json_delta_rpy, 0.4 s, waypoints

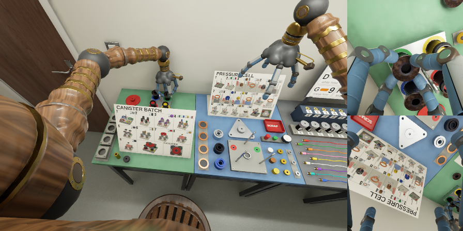R 748 -216 1237, 0 0 -100, 0 100 0, 195, tips 0 -110 179, 109 0 179, 0 109 179, -109 0 179. L 790 289 935, -16 -12 -98, -78 -59 20, 36, tips 0 25 176, 31 1 178, 0 -30 177, -35 0 178. Base. Camera 104 21 1717, 54 18 -82, 31 -95 0

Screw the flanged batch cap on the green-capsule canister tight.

{"right": {"position": {"x": 1.6, "y": 0.4, "z": -0.7}, "rotation": {"roll": 0.0, "pitch": 0.1, "yaw": 0.0}, "thumb": {"thumb_x": 0.0, "thumb_y": 0.1, "thumb_z": 0.0}, "index": {"index_x": 0.0, "index_y": -0.1, "index_z": 0.0}, "middle": {"middle_x": 0.0, "middle_y": -0.1, "middle_z": 0.0}, "ring": {"ring_x": 0.0, "ring_y": -0.1, "ring_z": 0.0}}, "left": {"position": {"x": -7.2, "y": -4.8, "z": -25.4}, "rotation": {"roll": 0.4, "pitch": -0.2, "yaw": -0.1}, "grip": 0.11, "thumb": {"thumb_x": 0.0, "thumb_y": -18.6, "thumb_z": -10.3}, "index": {"index_x": -31.8, "index_y": -1.3, "index_z": -18.8}, "middle": {"middle_x": -0.3, "middle_y": 30.0, "middle_z": -16.4}, "ring": {"ring_x": 35.1, "ring_y": -0.3, "ring_z": -19.2}}, "base": {"forward": -0.1, "left": -0.1, "turn_left": 0.0}}
